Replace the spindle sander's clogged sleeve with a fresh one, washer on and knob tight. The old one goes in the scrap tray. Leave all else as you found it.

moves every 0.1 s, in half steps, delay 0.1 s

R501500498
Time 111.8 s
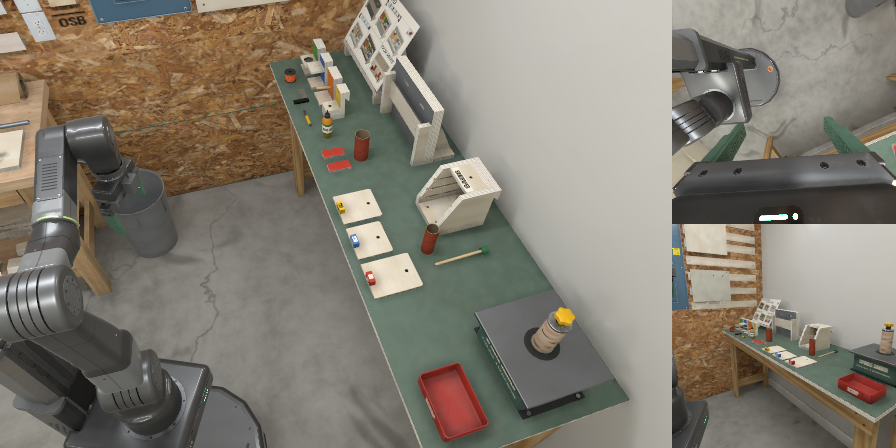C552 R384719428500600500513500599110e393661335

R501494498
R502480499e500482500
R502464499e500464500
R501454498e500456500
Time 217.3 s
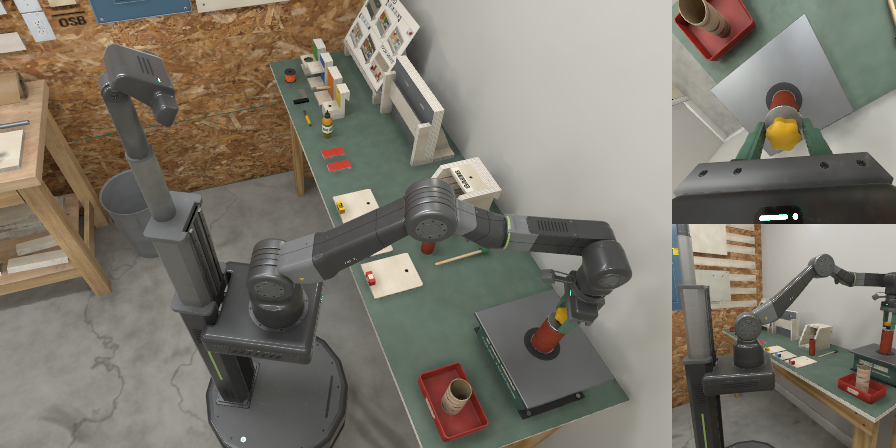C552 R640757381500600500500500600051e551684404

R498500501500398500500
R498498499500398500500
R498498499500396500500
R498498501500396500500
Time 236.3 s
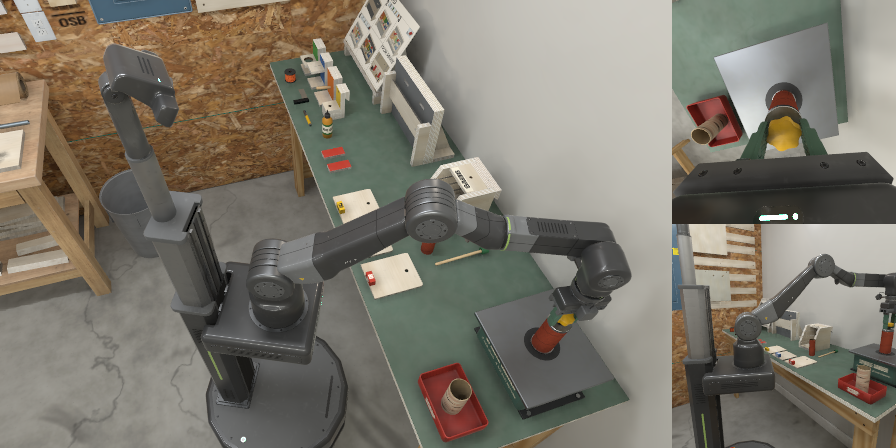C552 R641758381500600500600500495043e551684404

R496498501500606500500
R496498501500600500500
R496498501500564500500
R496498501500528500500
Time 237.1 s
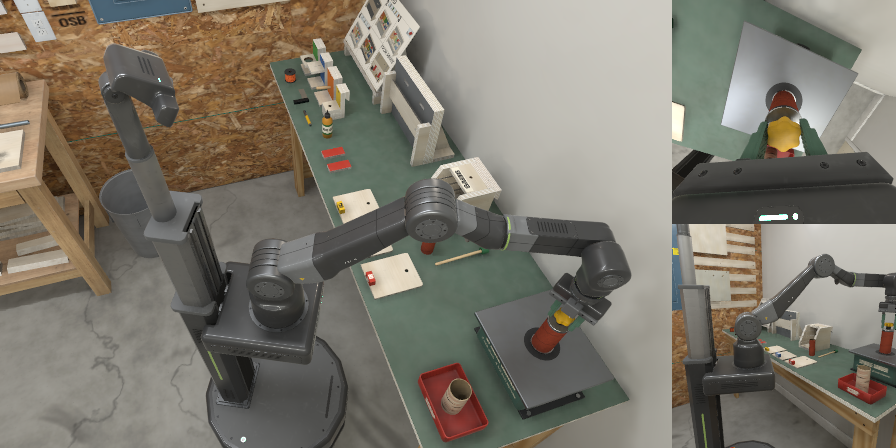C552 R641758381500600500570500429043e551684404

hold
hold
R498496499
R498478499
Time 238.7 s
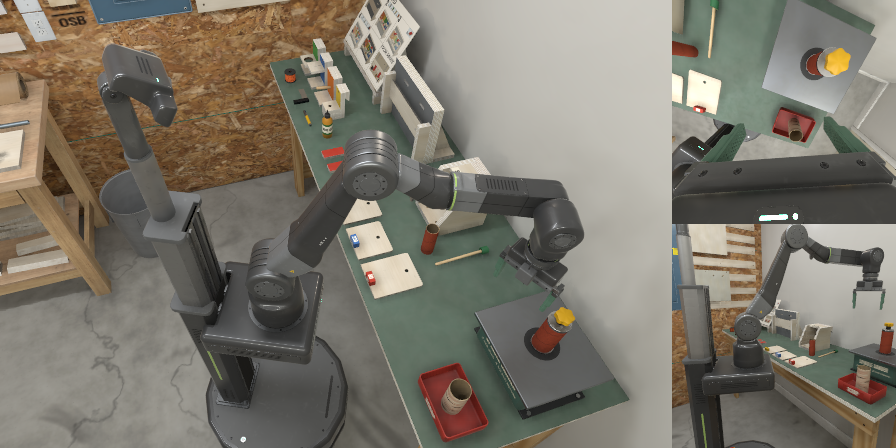C552 R608733386500600500569500427110e520657407

hold
hold
hold
hold
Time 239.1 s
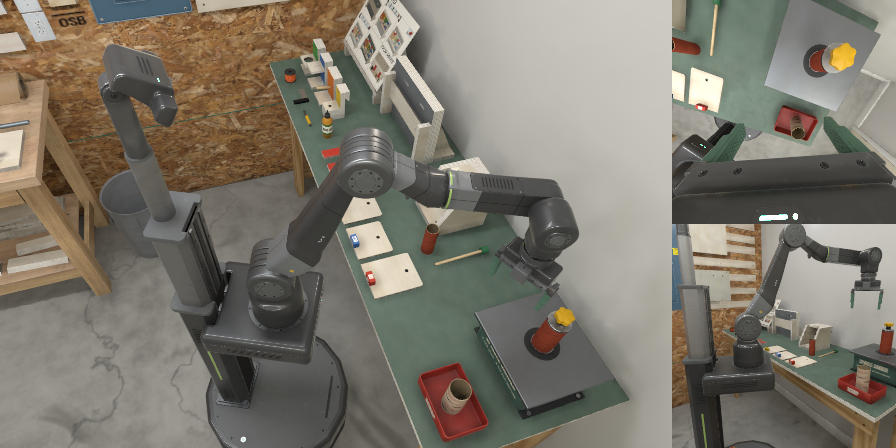C552 R606733387500600500569500427110e517655407

hold
hold
hold
hold
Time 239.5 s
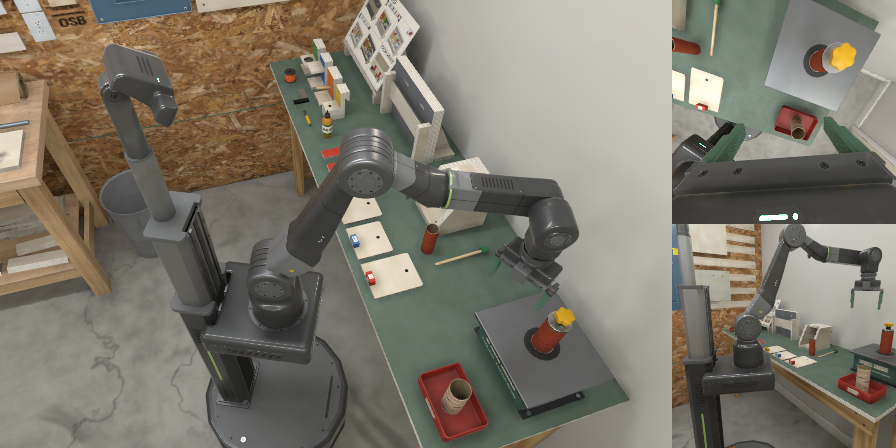C552 R606733387500600500569500427110e517655407

hold
hold
hold
hold
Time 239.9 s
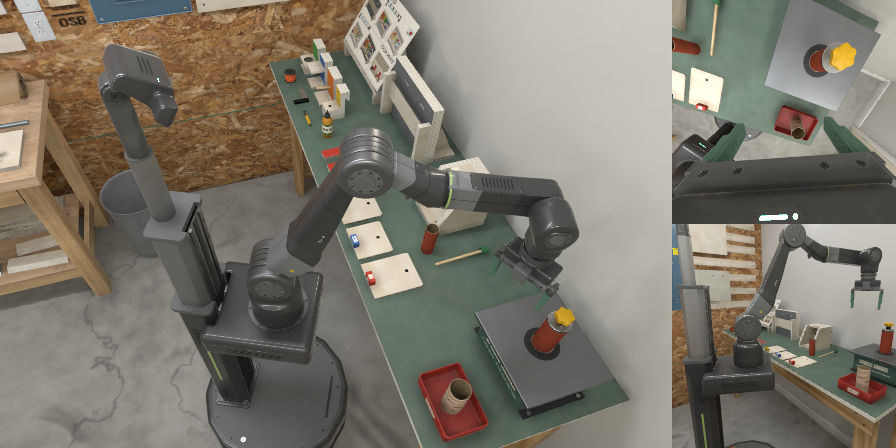C552 R606733387500600500569500427110e517655407

done
